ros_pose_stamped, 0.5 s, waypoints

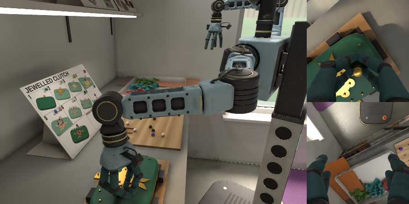R 365 -247 327, 0 0 -100, 0 100 0, 112, tips 19 -66 131, 19 66 131, -19 66 131, -19 -66 131. L 150 720 72, -17 3 -98, 16 99 0, 0, tips 19 3 130, 19 -7 130, -19 -16 131, -19 16 131. Base. Camera -167 1001 476, 58 -73 -36, -78 -62 0
right_pose: {position: {x: 0.3650, y: -0.2473, z: 0.3271}, orientation: {x: 0.000, y: -1.000, z: 0.000, w: 0.001}}
right_gripper: {position: 0.1117}
right_thumb: {thumb_x: 0.0186, thumb_y: -0.0658, thumb_z: 0.1312}
right_index: {index_x: 0.0186, index_y: 0.0657, index_z: 0.1312}
right_middle: {middle_x: -0.0186, middle_y: 0.0657, middle_z: 0.1312}
right_ring: {ring_x: -0.0186, ring_y: -0.0657, ring_z: 0.1312}
left_pose: {position: {x: 0.1496, y: 0.7197, z: 0.0723}, orientation: {x: -0.078, y: -0.993, z: -0.006, w: 0.087}}
left_gripper: {position: 0.0000}
left_thumb: {thumb_x: 0.0186, thumb_y: 0.0033, thumb_z: 0.1301}
left_index: {index_x: 0.0186, index_y: -0.0069, index_z: 0.1304}
left_middle: {middle_x: -0.0186, middle_y: -0.0159, middle_z: 0.1310}
left_ring: {ring_x: -0.0186, ring_y: 0.0160, ring_z: 0.1309}
base: {forward: 0.0000, left: 0.0000, turn_left: 0.000}

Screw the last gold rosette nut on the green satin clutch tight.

right_pose: {position: {x: 0.3647, y: -0.2473, z: 0.3271}, orientation: {x: 0.000, y: -1.000, z: -0.001, w: 0.001}}
left_pose: {position: {x: 0.1544, y: 0.7302, z: 0.0722}, orientation: {x: -0.384, y: -0.919, z: -0.031, w: 0.082}}
left_thumb: {thumb_x: 0.0186, thumb_y: -0.0109, thumb_z: 0.1220}
left_index: {index_x: 0.0186, index_y: 0.0159, index_z: 0.1169}
left_middle: {middle_x: -0.0186, middle_y: 0.0093, middle_z: 0.1182}
left_ring: {ring_x: -0.0186, ring_y: -0.0094, ring_z: 0.1182}
base: {forward: -0.0001, left: 0.0001, turn_left: 0.000}
